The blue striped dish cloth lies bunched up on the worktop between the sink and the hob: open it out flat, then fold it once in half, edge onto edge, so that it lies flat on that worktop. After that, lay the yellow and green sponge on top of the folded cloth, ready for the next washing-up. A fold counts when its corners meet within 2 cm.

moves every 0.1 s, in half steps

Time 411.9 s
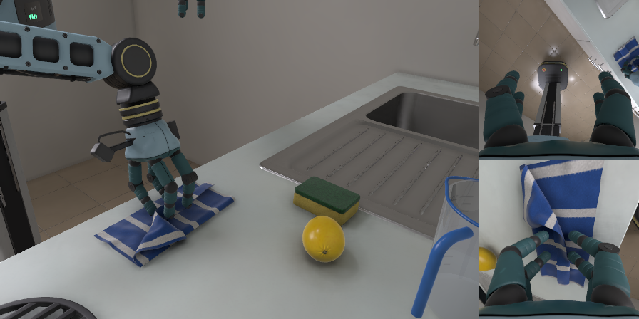C527 R475585371526594479426534558028t519478631i519522631m481522631r481478631e397514344 L475519458500600500510500401112t519566631i519434631m481434631r481566631e429478518

Rt500501500r500501500
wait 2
R496476502t500492500i500509500m500509500r500491500
R495454504500498500500
R493440503501494498500
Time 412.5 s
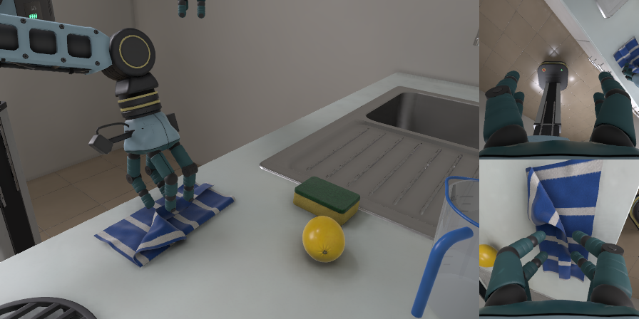C527 R475580371527594479426534558040t519472631i519528631m481528631r481472631e396513344 L475519458500600500510500401112t519566631i519434631m481434631r481566631e429478518

R493442503503486499500
R497456501506476502500r500499500
R502472497509466504500
R503484495511460505500
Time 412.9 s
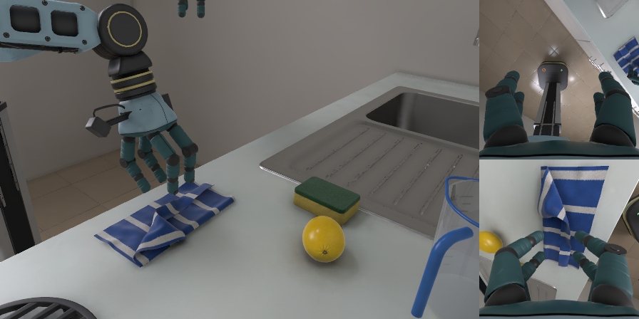C527 R475574371528595487418531548044t519470631i519530631m481530631r481470631e393509343 L475519458500600500510500401112t519566631i519434631m481434631r481566631e429478518

R504490493511458505500
R503494495511456505500
R503496495511456505500
R503496495510456506500
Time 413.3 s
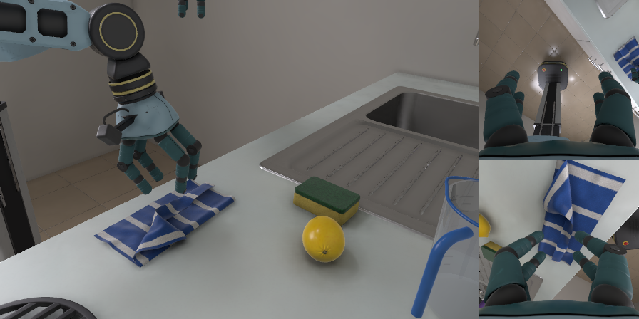C527 R476573370527596501407525527044t519470631i519530631m481530631r481470631e391507343 L475519458500600500510500401112t519566631i519434631m481434631r481566631e429478518

R505496496510458506500
R505496496509458508500
R504498498509456508500
R504498498509456508500
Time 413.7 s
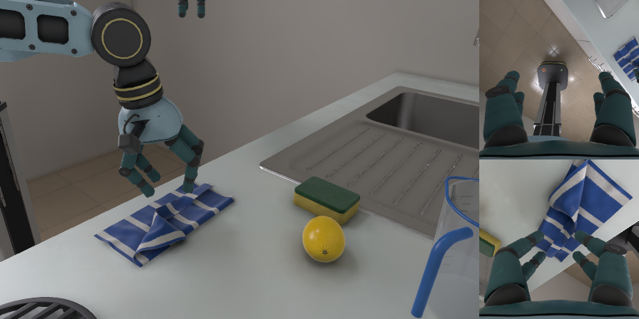C527 R477573370520597512402520503044t519470631i519530631m481530631r481470631e392508343 L475519458500600500510500401112t519566631i519434631m481434631r481566631e429478518

R504496498508456510500
R505496496508456510500
R505496496506456509500
R505498496505456510500
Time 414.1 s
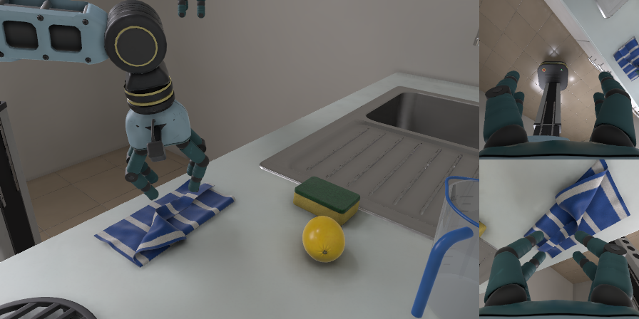C527 R478572369511597520403515481044t519470631i519530631m481530631r481470631e396511344 L475519458500600500510500401112t519566631i519434631m481434631r481566631e429478518

R504496498505456510500
R504496498504456512500
R506496499502456511500
R506498499501456513500e548520521
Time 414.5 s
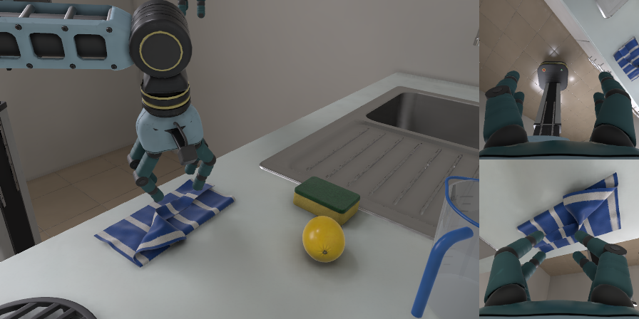C527 R479572368497597524412509454044t519470631i519530631m481530631r481470631e403516346 L475519458500600500510500401112t519566631i519434631m481434631r481566631e429478518

R506498499500456512500
R506496499500454512500
R504496498500454512500
R504496498500456512500
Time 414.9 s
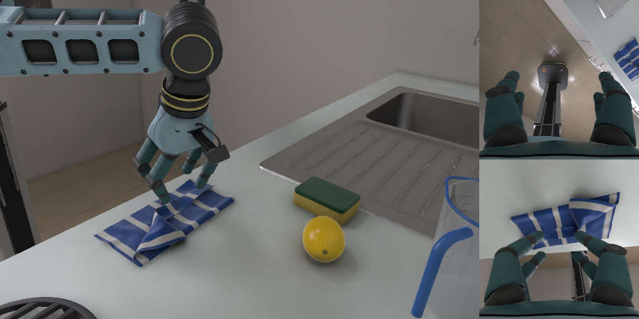C527 R480572367484596522427503432044t519470631i519530631m481530631r481470631e411519350 L475519458500600500510500401112t519566631i519434631m481434631r481566631e429478518

R503498499498460511500
R502498501497472508500
hold
hold
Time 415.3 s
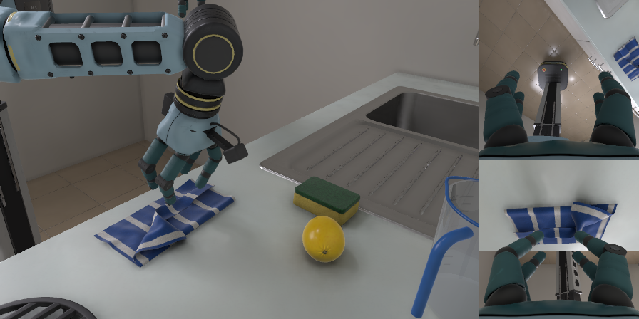C527 R480572367476595518438500422044t519470631i519530631m481530631r481470631e416520354 L475519458500600500510500401112t519566631i519434631m481434631r481566631e429478518

R497498501
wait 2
R506514509500498500500
R514532516500496500500
R518546521
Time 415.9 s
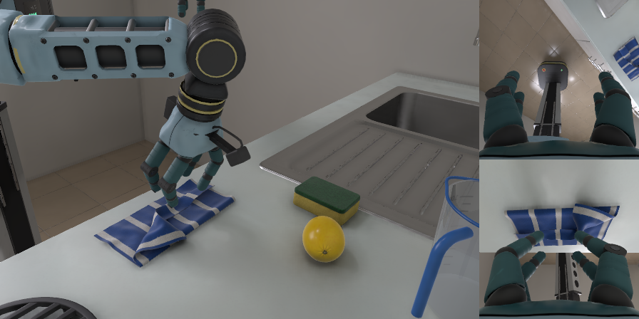C527 R482574368476595518439500421044t519470631i519530631m481530631r481470631e418521355 L475519458500600500510500401112t519566631i519434631m481434631r481566631e429478518

R518550521501496498500
R511546516499496497500
R505540510
R500532504
